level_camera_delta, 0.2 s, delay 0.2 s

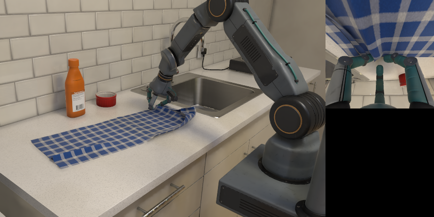R -16 485 1293, -27 91 31, -95 -21 -22, 24, tips 0 -23 143, 16 9 141, -16 9 141. Camera 1412, 2 36 93, 100 -5 0

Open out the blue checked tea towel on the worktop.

R501501498500500500522t500490505i509506505m490506505
